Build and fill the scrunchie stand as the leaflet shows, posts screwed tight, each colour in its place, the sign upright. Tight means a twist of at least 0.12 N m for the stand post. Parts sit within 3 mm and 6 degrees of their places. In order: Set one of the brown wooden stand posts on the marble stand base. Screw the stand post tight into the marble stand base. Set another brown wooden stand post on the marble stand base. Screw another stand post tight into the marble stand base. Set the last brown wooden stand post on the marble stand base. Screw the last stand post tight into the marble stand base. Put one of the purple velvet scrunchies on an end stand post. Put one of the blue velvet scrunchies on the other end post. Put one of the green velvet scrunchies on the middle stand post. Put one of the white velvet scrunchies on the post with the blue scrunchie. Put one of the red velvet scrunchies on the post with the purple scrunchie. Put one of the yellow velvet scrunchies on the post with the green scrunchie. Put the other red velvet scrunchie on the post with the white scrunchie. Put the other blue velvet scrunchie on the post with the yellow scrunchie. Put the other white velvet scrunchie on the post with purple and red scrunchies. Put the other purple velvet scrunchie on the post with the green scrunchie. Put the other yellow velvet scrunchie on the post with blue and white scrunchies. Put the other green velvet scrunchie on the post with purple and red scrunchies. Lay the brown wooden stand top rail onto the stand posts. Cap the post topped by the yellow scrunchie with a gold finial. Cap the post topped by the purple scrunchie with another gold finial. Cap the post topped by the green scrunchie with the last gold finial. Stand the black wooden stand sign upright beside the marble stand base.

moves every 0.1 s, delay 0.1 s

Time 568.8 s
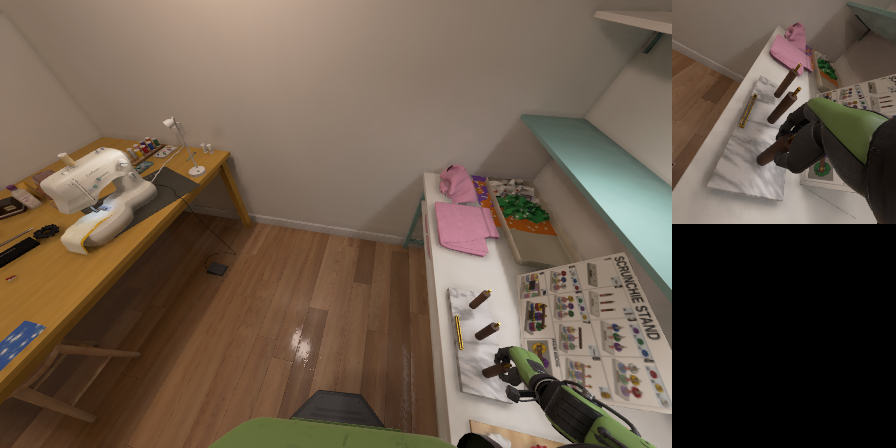C548 R612679278499600500547500588015t514532624i525564625m506561624r490540560e615584199 E505548

R499499501500518500500t502510497i498493498m500497499
R499499501500518500500r500501497
R499499500500519500500t503508498i499494499m500498500
R499499501500519500500
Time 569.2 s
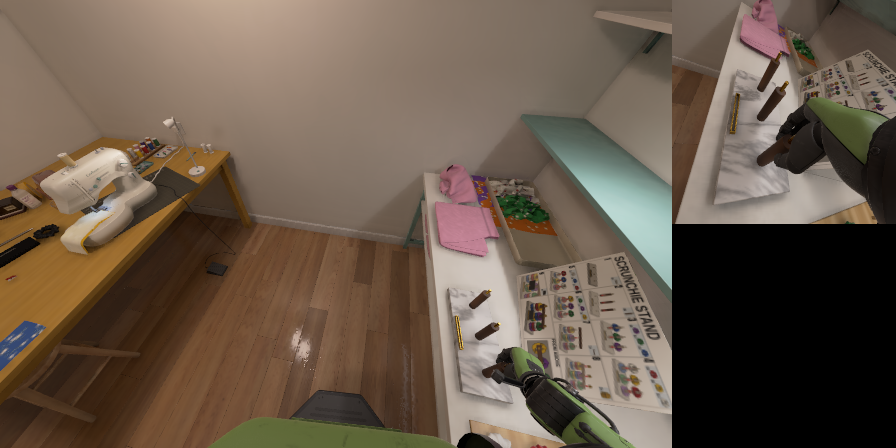C548 R612679278499600501569500572016t514532624i524564625m506561625r490541557e610592197 E505548

R499499501500519500500r500501499
R499500501500518500500
R499500501500518500500t503508498i498495498r500501499
R500499501500518500500m500499499r500501499
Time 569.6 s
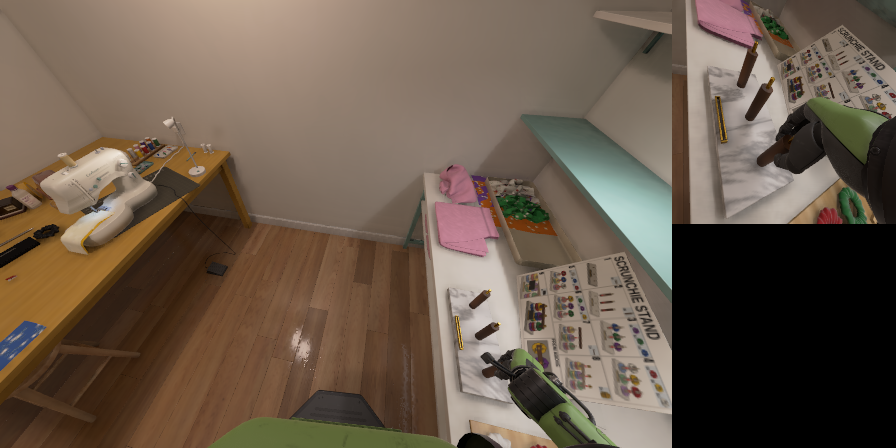C548 R612679278499600501586500551017t514531624i524564626m506561625r490542556e604601197 E505548

R500499501500519500500
R500499500500519500500
R500499500499519500500t503511497m501498499
R500499501499518500500t504512496i499493498m500497499
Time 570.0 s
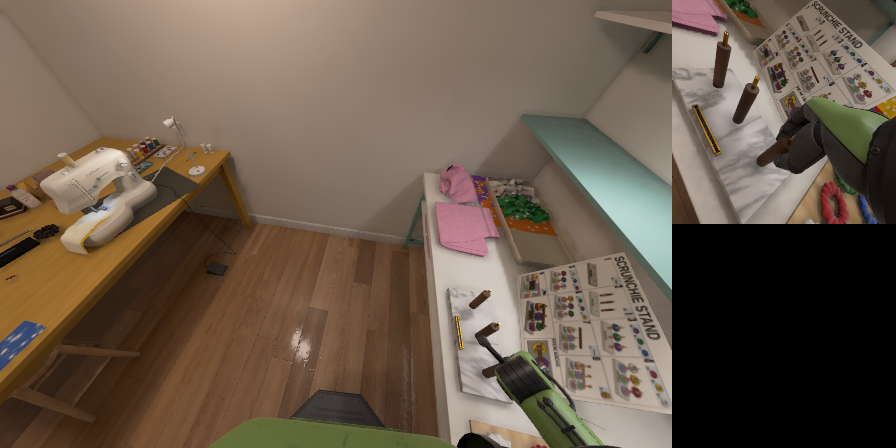C548 R612679278499600501597501525017t515531624i523564625m506561624r490543556e599609200 E505548

R500499501500518500500i499494498
R500499501500519500500t503513496i499493498m500497499
R500499501500519500500t503514496
R500499501500519500500t503515496i499492498m500497499
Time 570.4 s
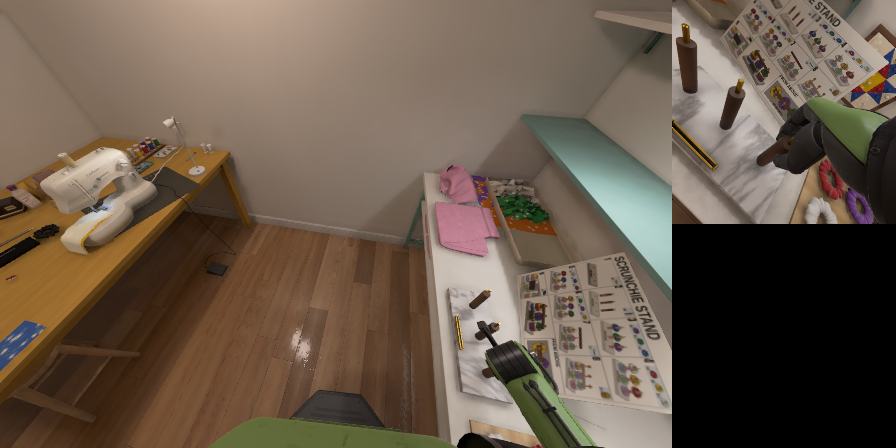C548 R612679278498600501600502498017t515531624i523563625m506561624r490543556e594615205 E505548

R500500501500518499500
R500499501500518499500
R500499500499519499500t504513496i499493498
R501500500499519499500t504511497i499493498m500498499
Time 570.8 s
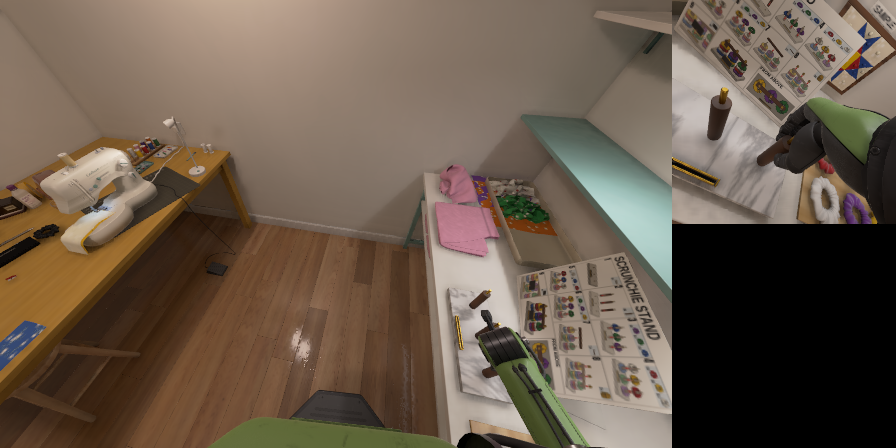C548 R612679278499600501596501470016t514531624i524563625m506561624r490543556e591620211 E505548

R501500500499518498500t504510497i499494498
R501499500500514498500t504509498i499495499m500499500
R501500501500510499500
R501500501500505499500t503509498
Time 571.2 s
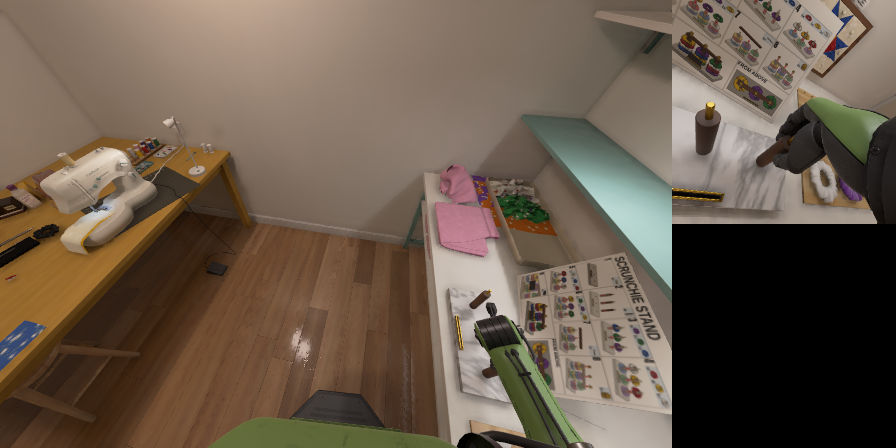C548 R613679278501600500587499451017t515530624i524563625m506561625r490543556e588623216 E505548

Rt503508498m501500500
Rt503507498i499496499
Rt503506499m500501500r500500501
Rt502504499i499498499
Rt501502500i500499500
Rt500499500i500501500r500500499
Rt500498500i500502500m500501500r500500499
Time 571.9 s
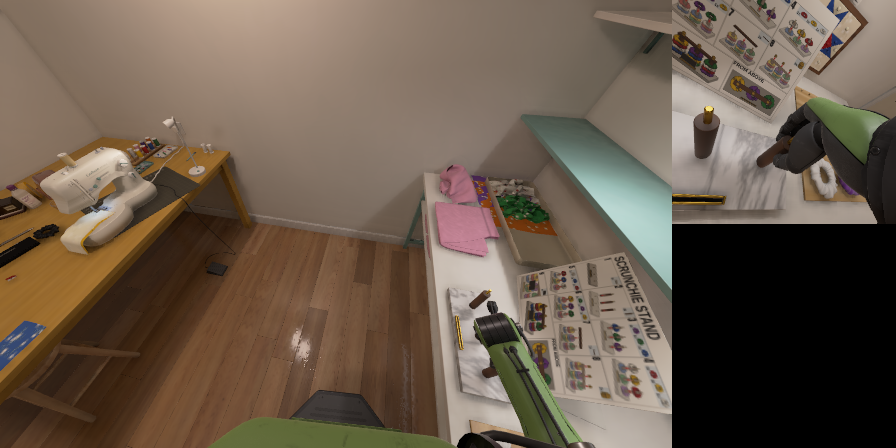C548 R613679278501600501586499450019t514529625i524564626m506563625r490543556e588623216 E505548

Rt500497500i500504500m500503500
Rt500496500i500505500m500505500
Rt501492500i500509500m500510500r500498505
Ri500507500r500497506
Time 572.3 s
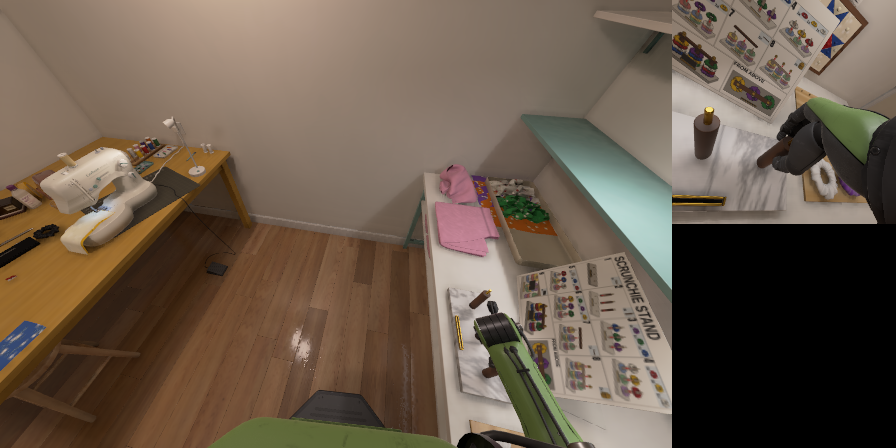C548 R613679278501600501586499450030t514524625i524569626m506568625r490542556e588623216 E505548

Rr500497507
Ri500501500r500500506
hold
R500500500500497500500r500501503
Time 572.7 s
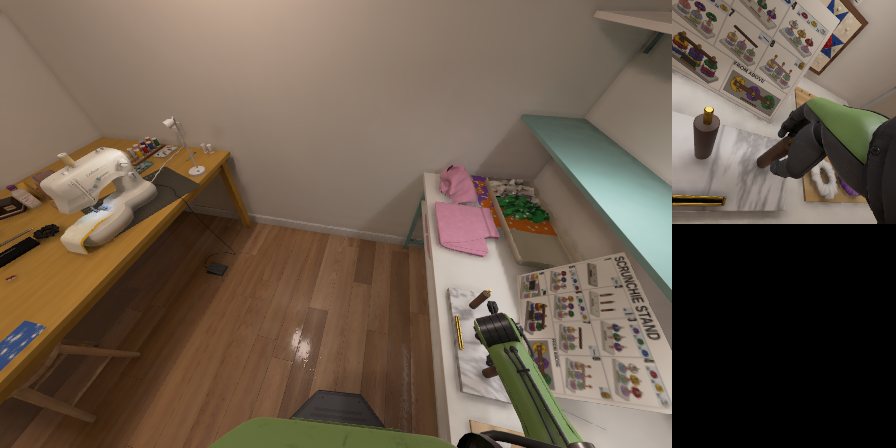C548 R613679278501600501586499450039t515520625i524574626m506574625r490540565e588623216 E505548

R500500500500492501500
R500500500500486501500
R499499500500482501500
R499499499500481501500
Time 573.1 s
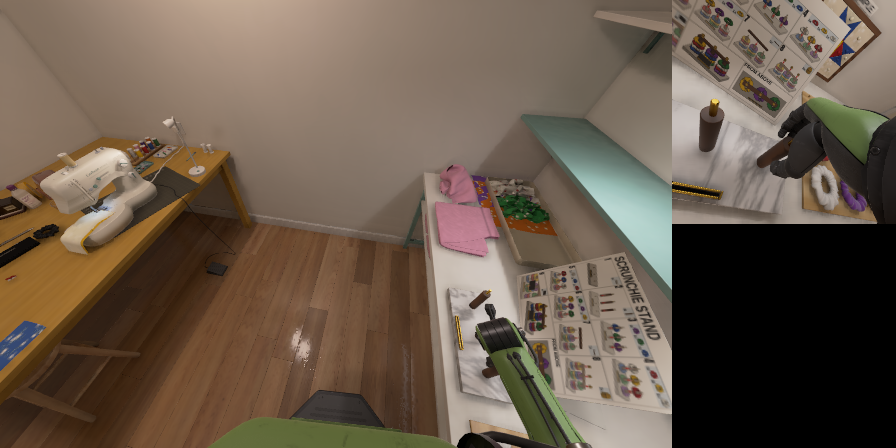C548 R613679278500600500594501466039t515519625i524574626m506574625r490540566e590621212 E505548

R500500500501480500500
R500501500501480500500
R499500500500480500500
R499500500500480500500
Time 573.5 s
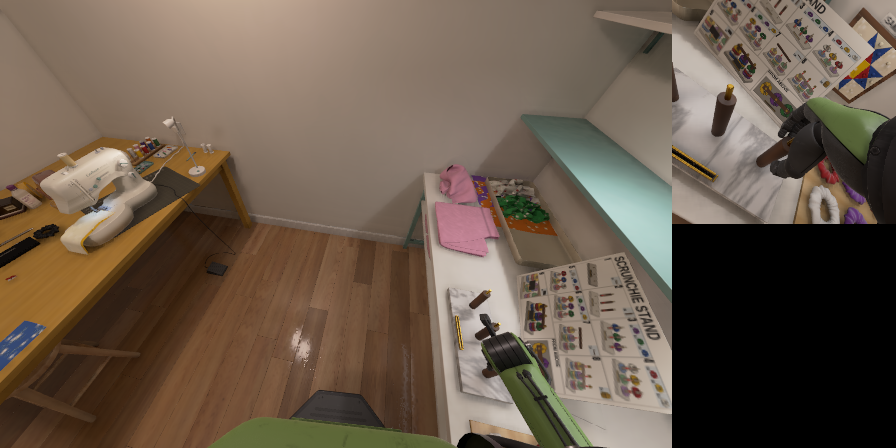C548 R613679278499600500600501495039t515519625i524574626m506574625r490540566e594616205 E505548

R500500501500480499500
R500500500500480499500
R499500500501480499500
R499500500501480499500
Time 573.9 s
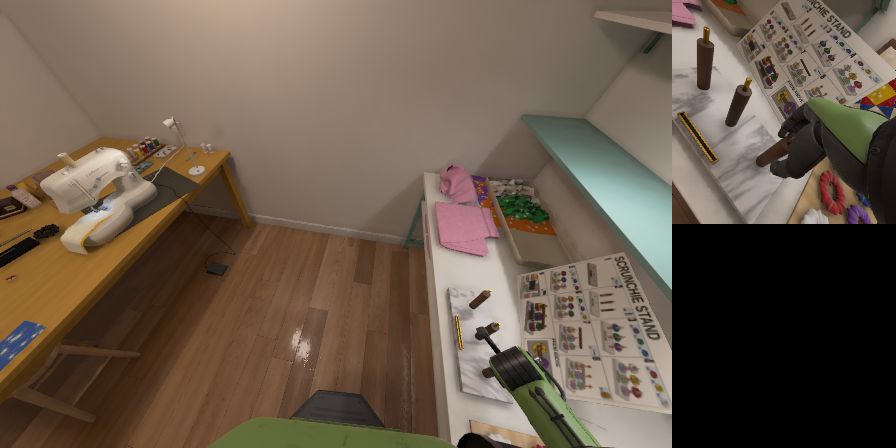C548 R613679278499600500597501525039t515519625i524574626m506574625r490540566e599609200 E505548

R499500500500480499500
R499500500500480499500
R500501500501480500500
R500501500501481500500
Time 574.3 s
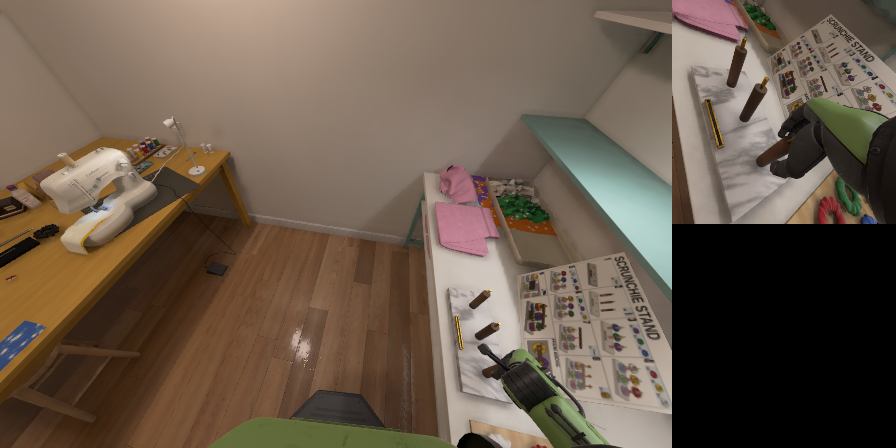C548 R612679278500600501585500552039t515519625i524574626m506574625r490540566e604601197 E505548

R500500500500481500500
R500500500500480500500
R500500500500480500500
R500500500500480501500
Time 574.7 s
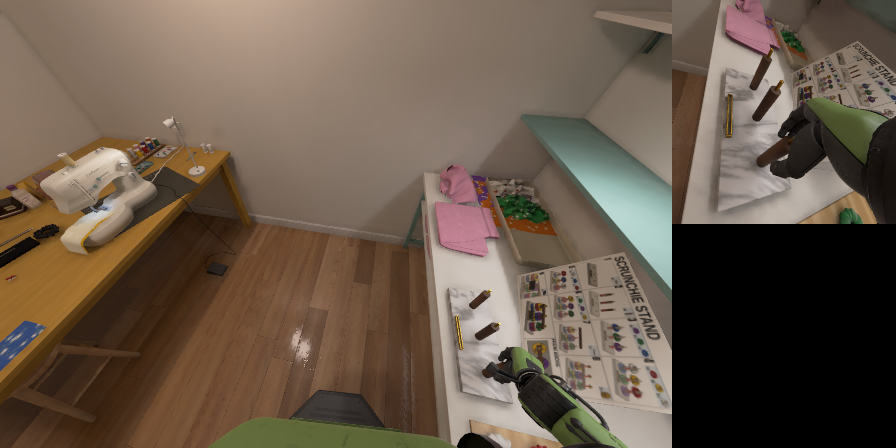C548 R612679278500600501566500575039t515519625i524574626m506574625r490540566e611592197 E505548

R500500500500480501500
R500500500499480500500
R500500500499481500500
R500500500499481500500
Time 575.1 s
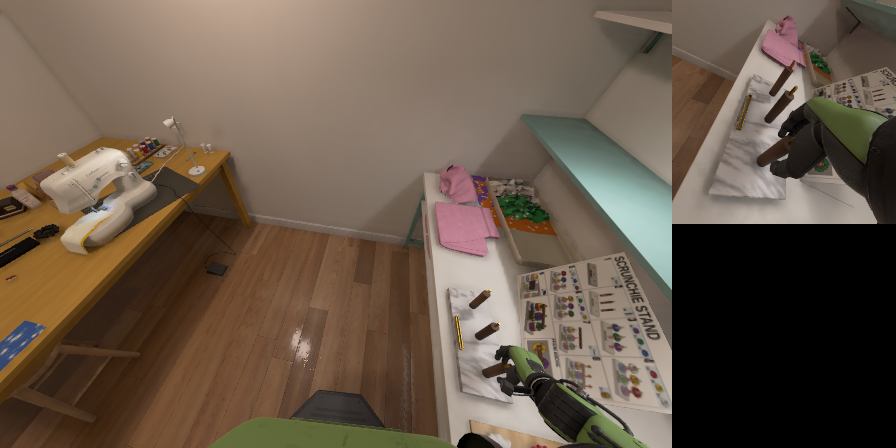C548 R612679278500600500542500591039t515519625i524574626m506574625r490540566e616583200 E505548

R499500500500480501500
R500500500500480501500
R500499500501481500500
R500499500501485500500
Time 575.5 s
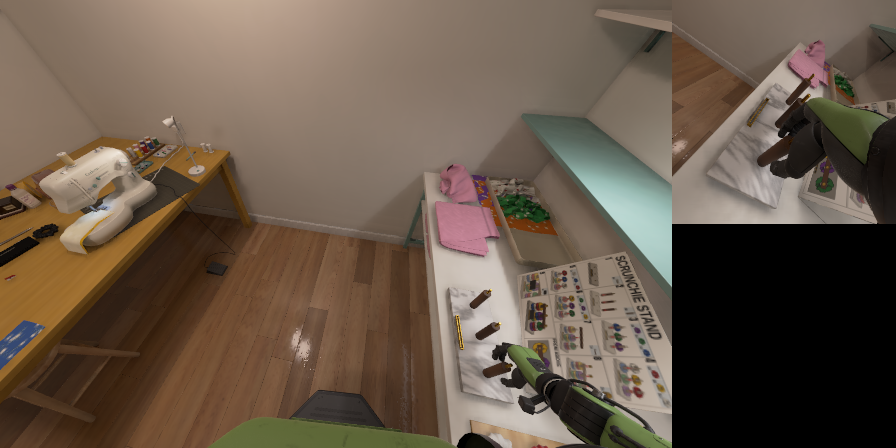C548 R612678278499600500514500599039t515519625i524574626m506574625r490540566e620576205 E505548

R500499500501490500500
R500499500501495500500
hold
R500500500
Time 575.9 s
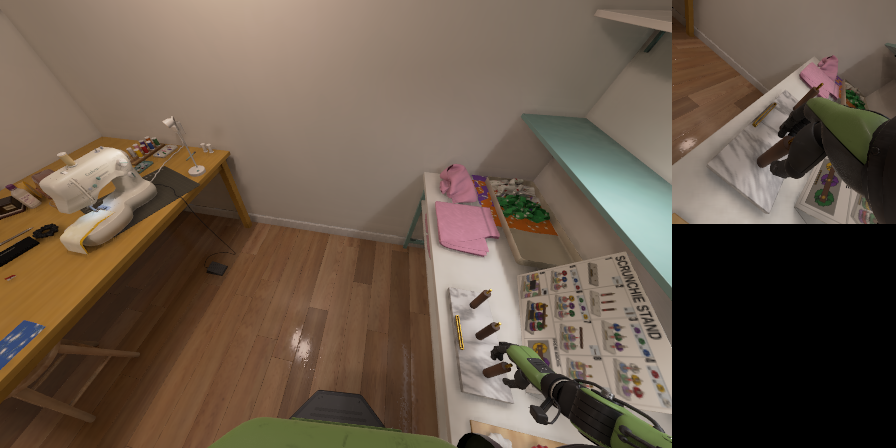C548 R612678278499600501504499600039t515519625i524574626m506574625r490540566e621575206 E505548

hold
Rt500505500i500495500m500496500
Rt500513500i500487500m500489500
Ri500487500m500489500
Rt500512500m500489500
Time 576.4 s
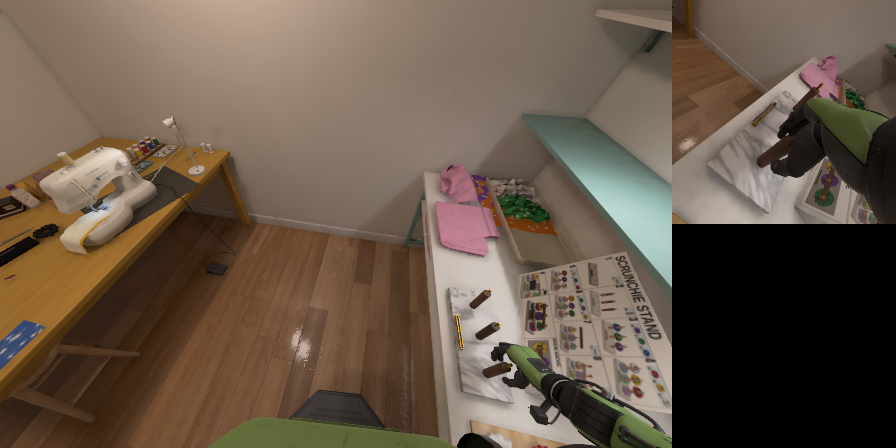C548 R612678278499600501504499600025t515527625i524566626m506567625r490540566e621575206 E505548

Rt500499500i500498500m500495500
Rt500502499i500497499m501500500
Rt502518494i498489497m500494497r500500499
Rt503532487i497483494m499487493r500500497
Rt505538482i496480492m499483491
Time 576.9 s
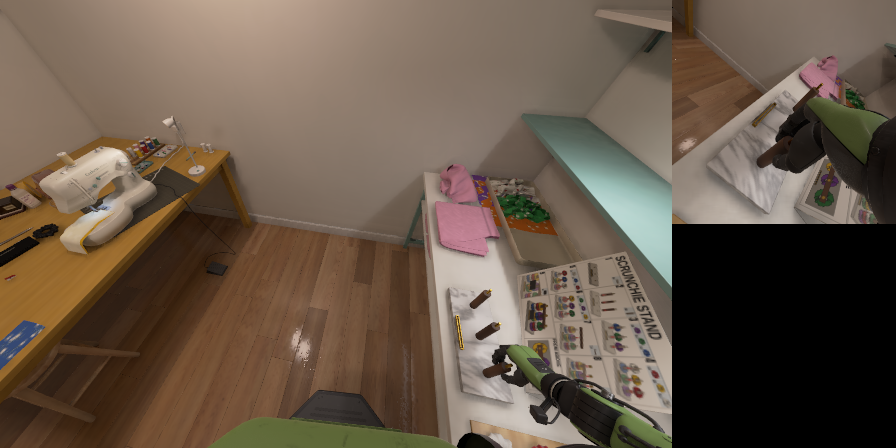C548 R612678278499600501504499600017t515530624i524562626m506562625r490540565e621575205 E505548

Rt504536483r500500497
Ri497479491r500500497
Rt504534484i497480492m499484492
Rt504533486m499485493r500500497
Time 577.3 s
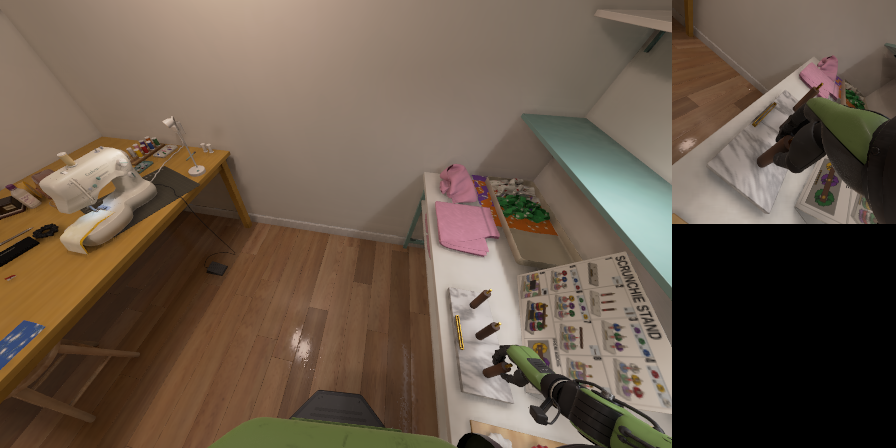C548 R612678278499600501504499600015t515532624i525561626m507561625r490541561e621576205 E505548

Rt504530488i495484494m499486494r500500497
R500499500499502500500t504528488i497484494m500487494
R500499500499506500500t504527489i497485494m500488494r500501497
R499499500499510500500t504526490
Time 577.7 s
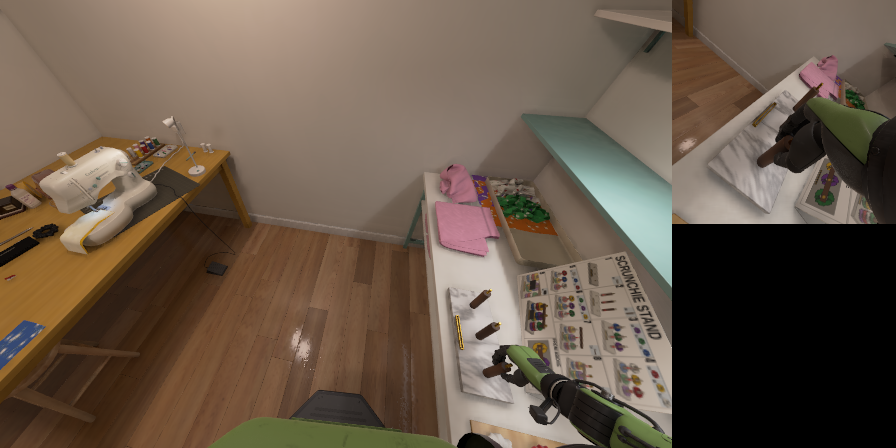C548 R612678278499600501507500600015t515532624i525561626m506562625r490541558e621576205 E505548

R499499500499514500500t504525491i497486495m499488495
R499499500500516500500r500501499
R499499500500516500500
R499500500500515500500
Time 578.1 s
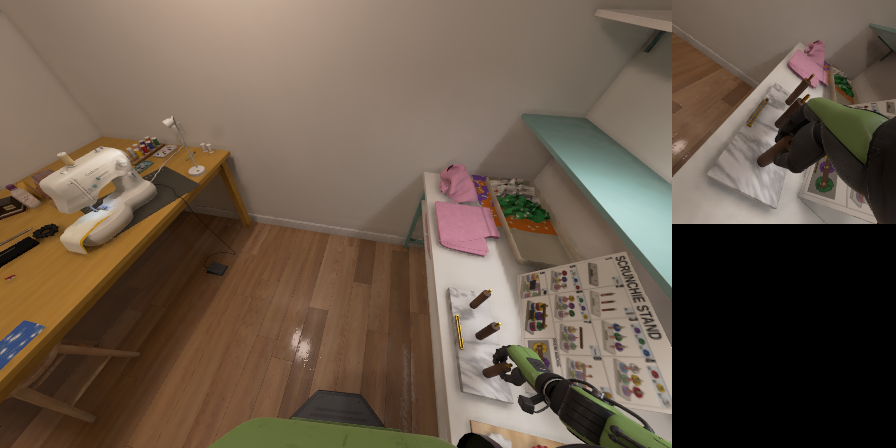C548 R612679278499600500527500596015t515531624i525561626m506561625r490542556e618580202 E505548

R499500501500515500500
R499499500500516500500m500489495r500501500
R499499500500516500500
R499499500500515500500
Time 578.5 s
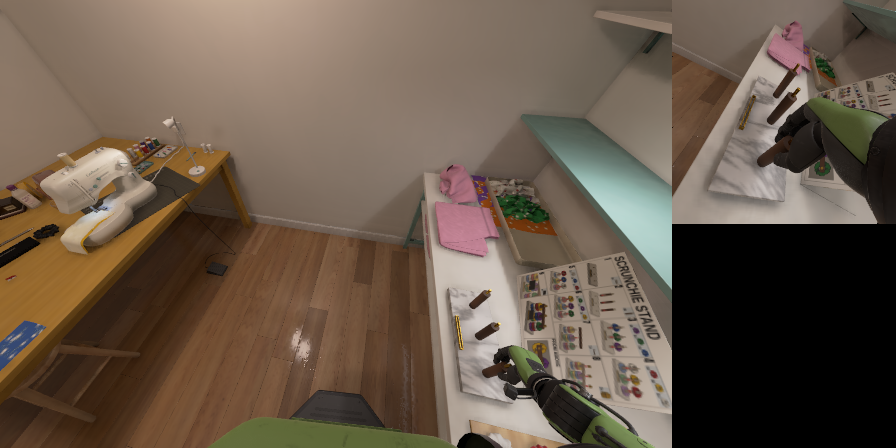C548 R612679278499600500548500588015t514531624i525561626m506562625r490543556e614586199 E505548

R499499500500515500500t505525491
R499500500500512500500
R499500500500508500500
R499500500500504500500
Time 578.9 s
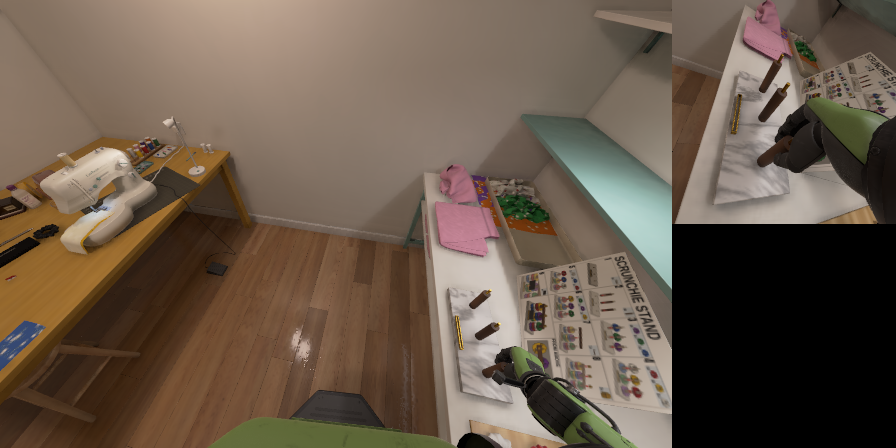C548 R612679278499600501564500577015t514531624i525561626m507562625r490543556e611591197 E505548

hold
hold
R500499500500503500500
R500499500500506500500
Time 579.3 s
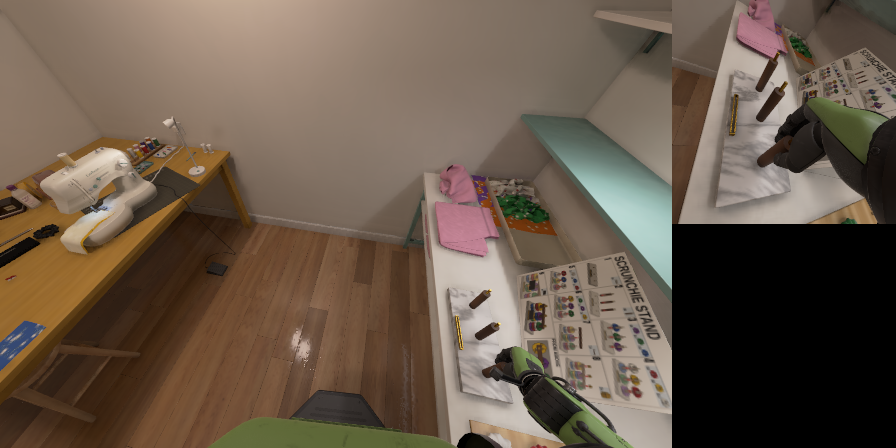C548 R612679278499600501566500575015t515531624i525561626m507562625r490543556e611592197 E505548

R499499500500510500500
R499499500500514500500
R499499500500516500500t506525491i496486495
R499499500500516500500
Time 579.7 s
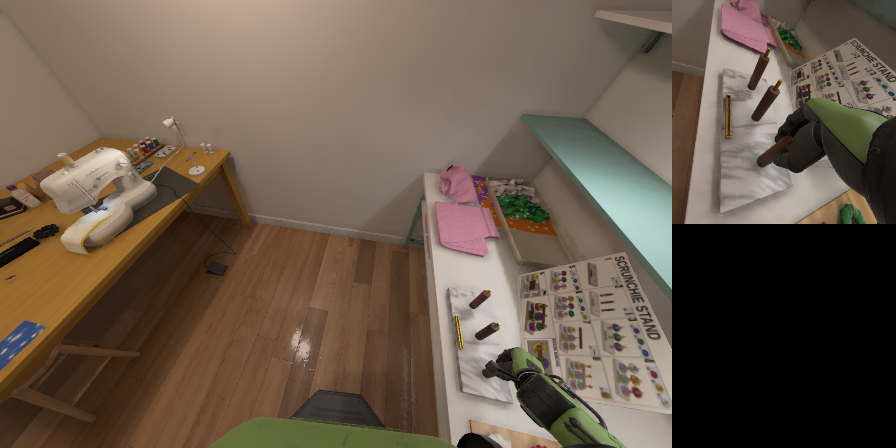C548 R612679278500600501578500563015t515531624i525561626m507562625r490543556e607597197 E505548

R499499501500515500500
R499500501499515500500
R499499501499516500500
R500499500500516500500
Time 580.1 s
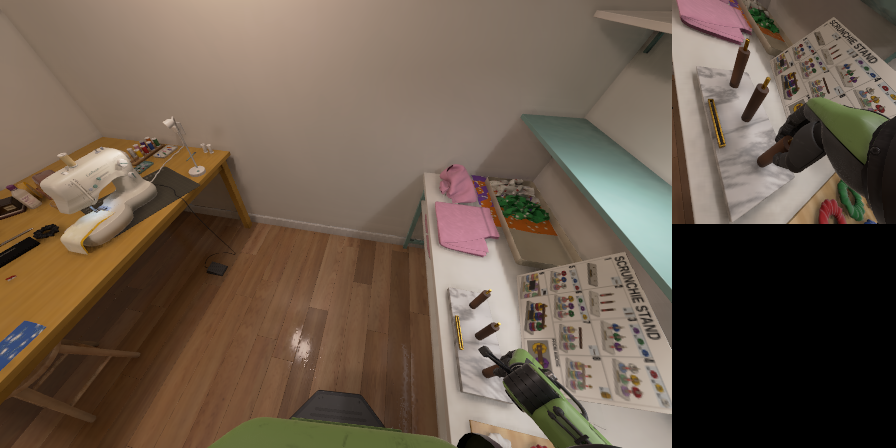C548 R612679278500600501590500543015t516531625i524562626m506561625r490543556e601605198 E505548

R500499500500515500500
R499499500500515500500
R499499501500512500500
R500499501500508500500
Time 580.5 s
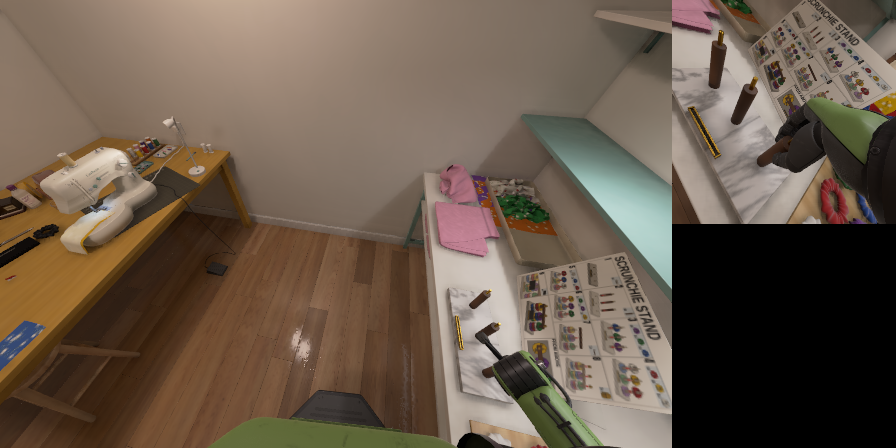C548 R612679278499600501598501522016t516531625i524562626m506561625r490543556e598610201 E505548

R499499501500504500500
hold
hold
R500499501500503500500
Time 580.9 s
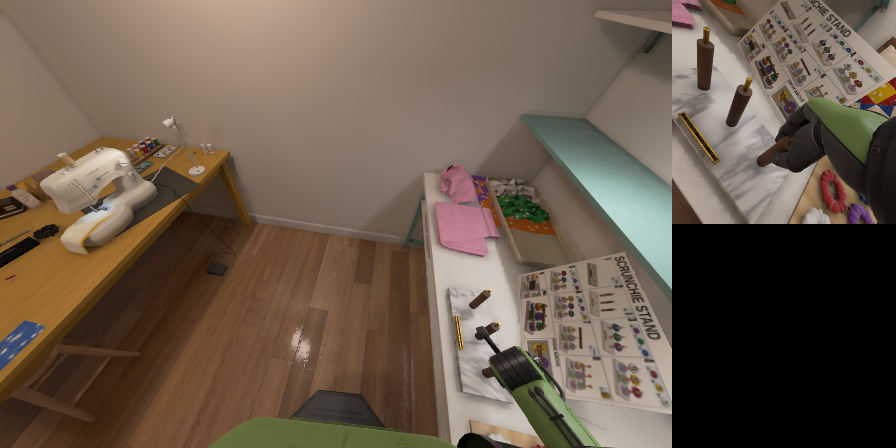C548 R612679278499600501599501517016t516531625i524561626m506561625r490543556e597611201 E505548

R500499501500506500500
R499499501500510500500
R499499501500513500500
R500499501500515500500t503525490
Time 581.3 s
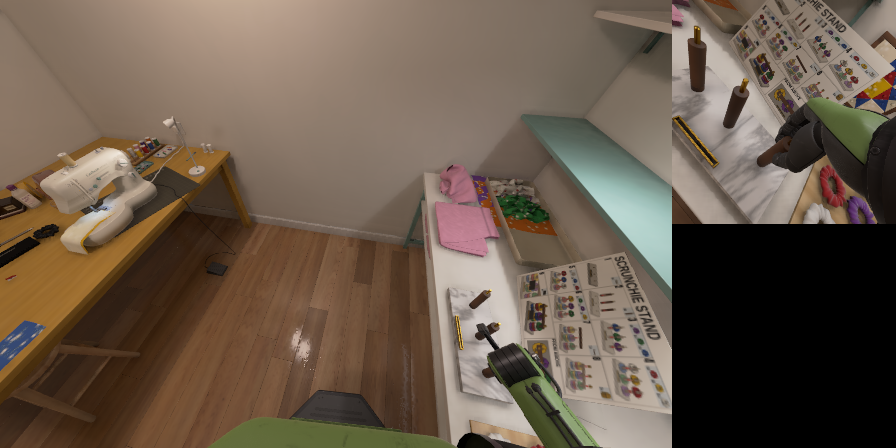C548 R613679278499600501600501506016t516531625i524561626m506561625r490543556e595614204 E505548

R500499501500516500500
R500500501500516500500
R500500500500516499500
R500499500500515499500t505527490
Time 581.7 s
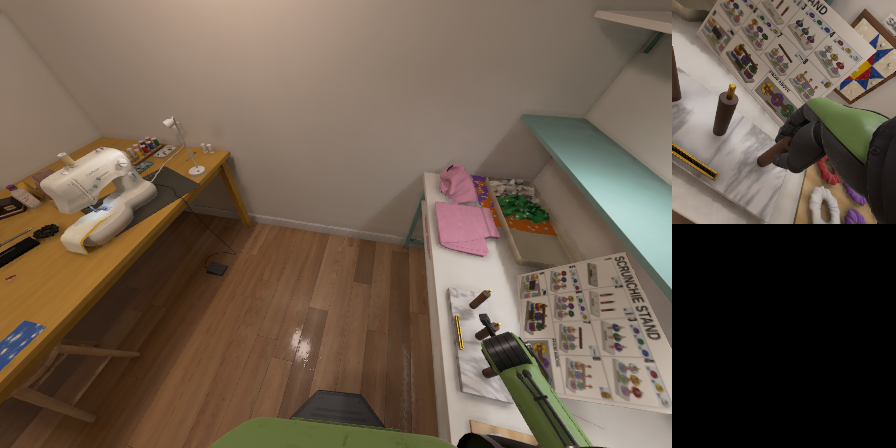C548 R613679278499600501599501483016t515530624i524561626m506561625r490543556e592619208 E505548

R500500500499515499500t505528489m499489495
R500500500499516499500
R500500500500515499500
R500499500500512499500
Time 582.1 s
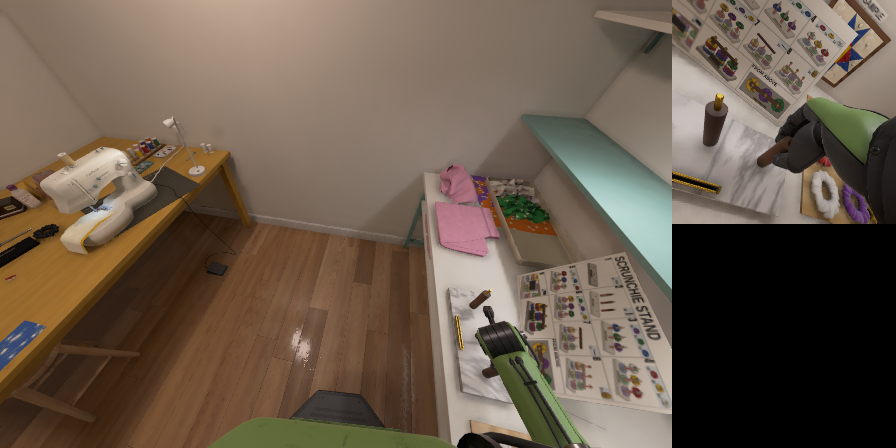C548 R613679278500600501592500462015t516530624i524561626m506560625r490543556e589622214 E505548

R500499500499508499500
R500499500499504499500
hold
hold
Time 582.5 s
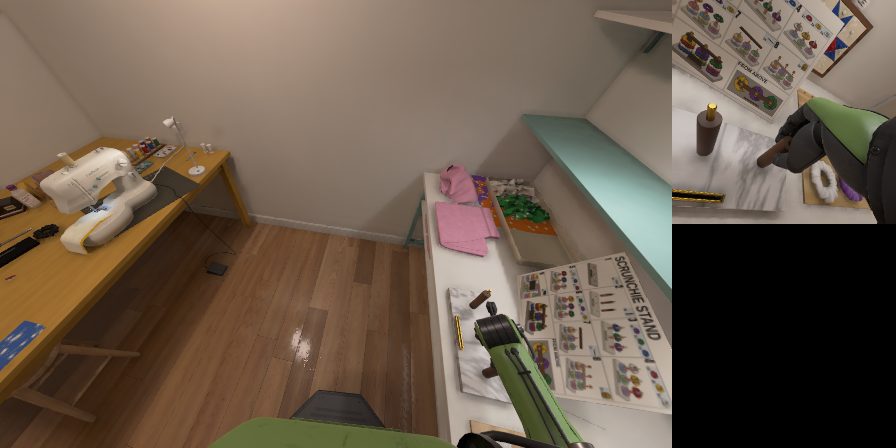C548 R613679278501600500588499453015t516530624i524561626m506560625r490543556e589623215 E505548

Rt502515496i499493498m500495498
Rt500501500i500499500m500499500
Rt500499500i500502500m500502500
Rt500498500i500503500m500503500
Rt500497499i500504499m500504499
Rt500494500i500508500m500508500r500499502
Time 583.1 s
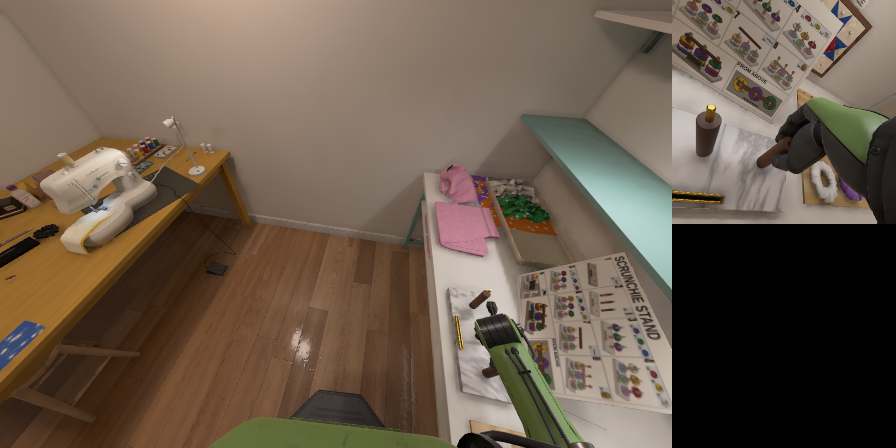C548 R613678278501600500588499453021t515527625i524563626m506563625r490543556e589623216 E505548

Rt500490499i500510499m500510500r500498506
Rt500493500i499508500r500497507
Rt500497500r500498506
Rm501502500r500499504
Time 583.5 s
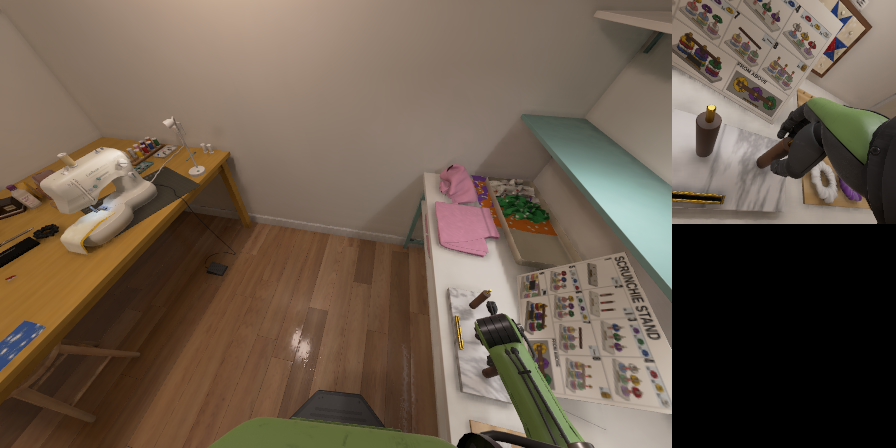C548 R613678278501600500588499453039t515519624i524573625m506573625r490541562e589623216 E505548

R499500500500499500500r500500503
R499500500500495500500
R500500500500490501500
R500500500500484501500
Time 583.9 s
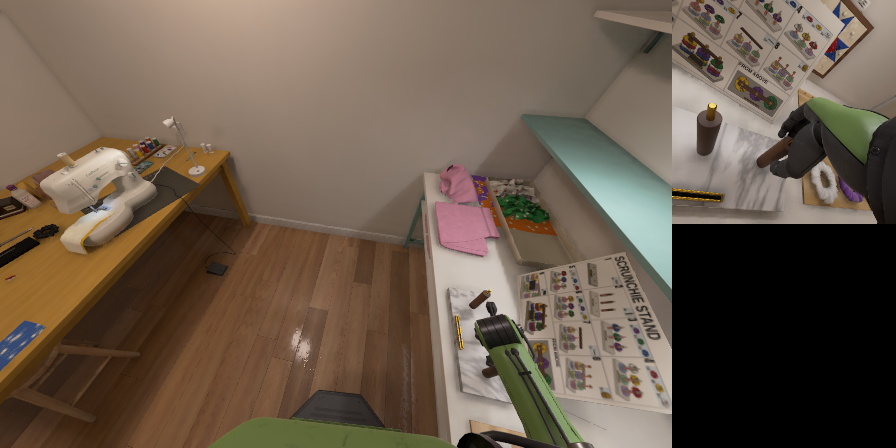C548 R613678278500600500590500457040t515519625i523574625m507574625r490540566e589622214 E505548

R500500500501481501500
R500500500501481500500
R499500500500481500500
R499500500500480500500
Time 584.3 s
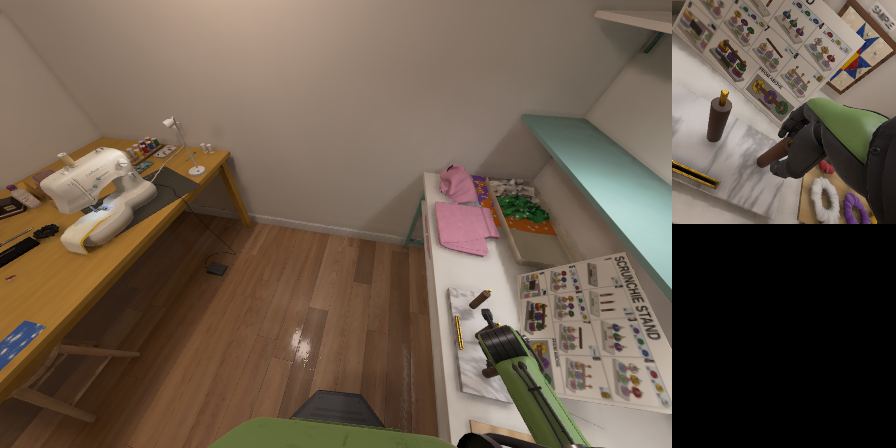C548 R613679278499600501599501483040t515519625i523574625m507574625r490540566e593618207 E505548

R499500500500480500500
R500500500500480500500
R500500500501481499500
R499500500501481499500
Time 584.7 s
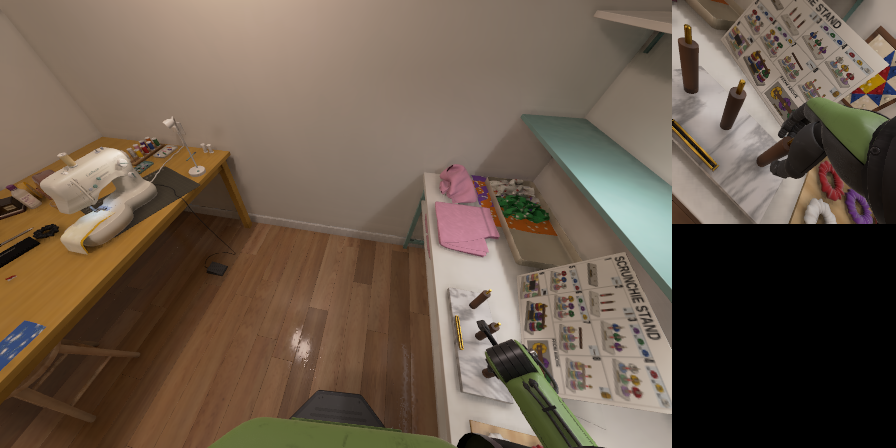C548 R613679278499600500599501513040t515519625i523574625m507574625r490540566e597611202 E505548

R499501500500480499500
R499501500500480499500
R500500500501481499500
R500500500501481499500
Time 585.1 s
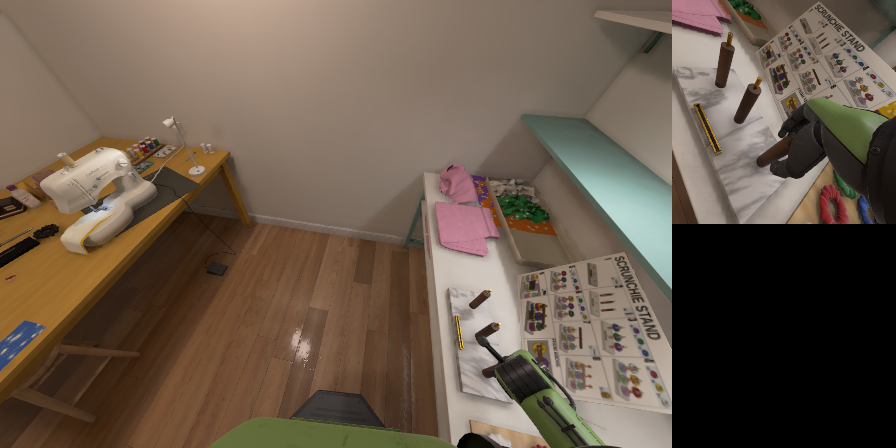C548 R612679278500600500591500541040t515519625i523574625m507574625r490540566e602604198 E505548

R499500500501481500500
R499500500500480500500
R500500500500480500500
R500500500500481500500
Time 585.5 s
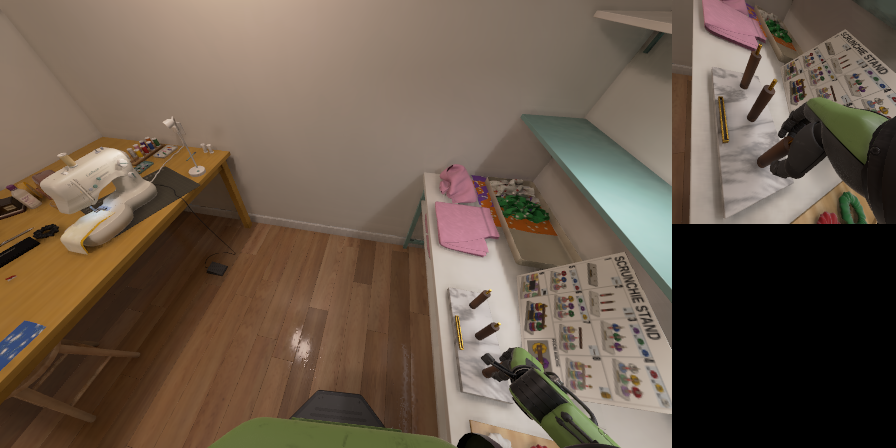C548 R612679278500600501576499565040t515519625i523574625m507574625r490540566e609595197 E505548

R500500500500481500500
R500499500500480500500
R500499500500480501500
R500500500500481501500
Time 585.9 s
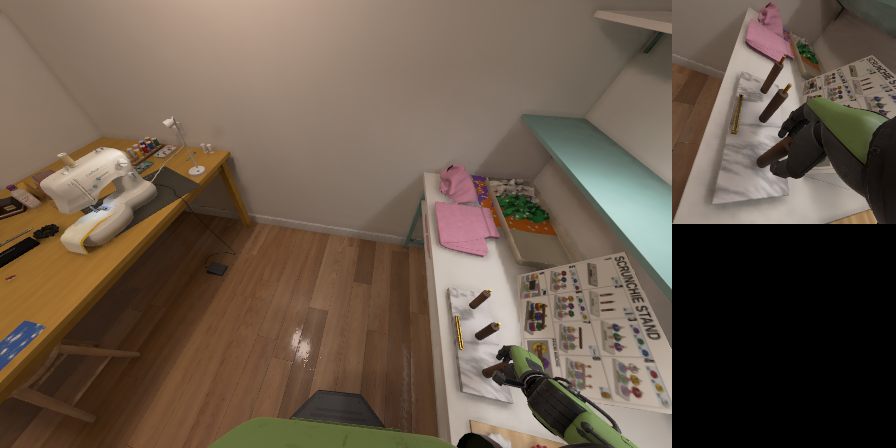C548 R612678278500600500554500584040t515519625i523574625m507574625r490540566e615586199 E505548

R500501500499481500500
R500500499499481500500
R499500500500480500500
R499500500500480500500
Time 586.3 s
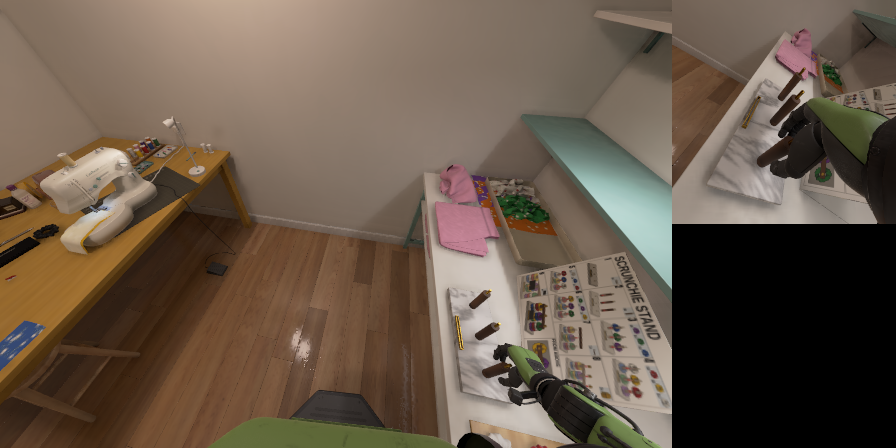C548 R612679278500600500528500596040t515519625i523574625m507574625r490540566e619579203 E505548

R500500500501483500500
R500500500501487500500
R500499500501493500500
hold
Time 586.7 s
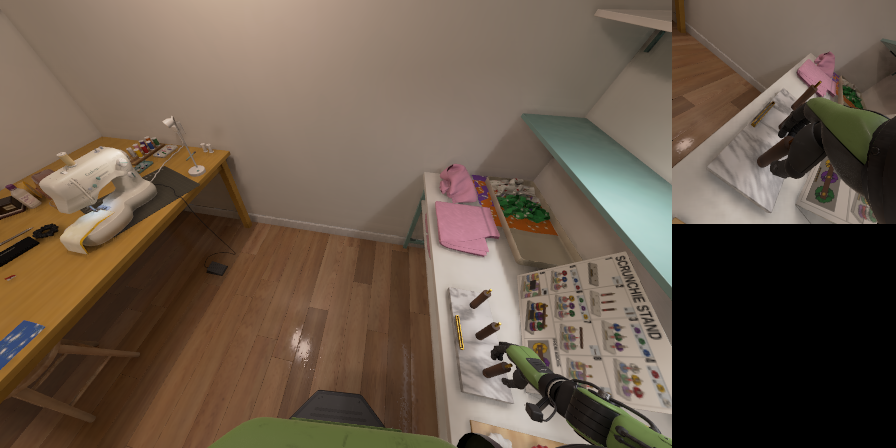C548 R612678278500600501505499600040t515519625i523574625m507574625r490540566e621576205 E505548

R500499500500499500500
R500500500
hold
hold
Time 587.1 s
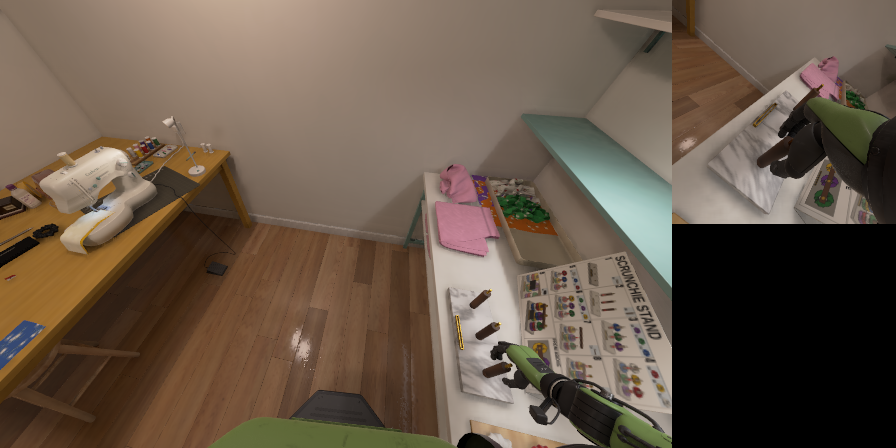C548 R612678278500600501504499600040t515519625i523574625m507574625r490540566e621575205 E505548

hold
Rt500505500i500496500m500496500
Rt500513500i500488500m500489500
Rm500489500
Rt500512500i500488500m500488500
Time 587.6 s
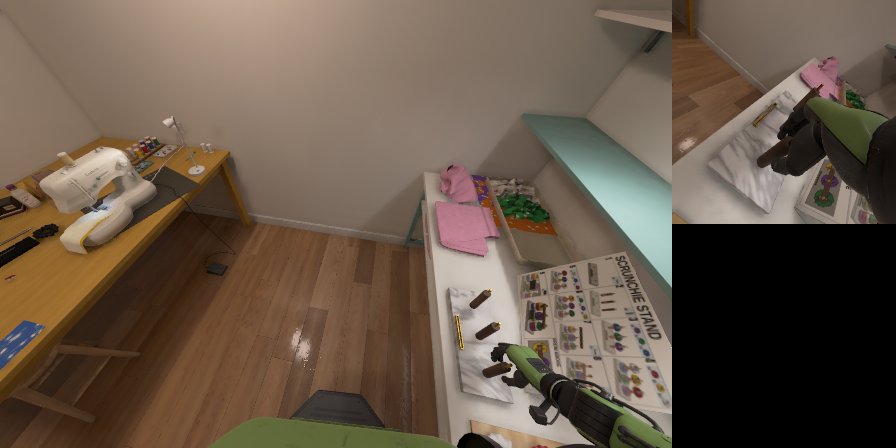C548 R612678278500600501504499600021t515529625i523565626m507565625r490540566e621576205 E505548

Rt500504498i500498499m500499499
Rt502520492i499491496m499493496r500500498
Rt504535483i497484493m499486492r500500497
Rt505539480i497481492m499483491
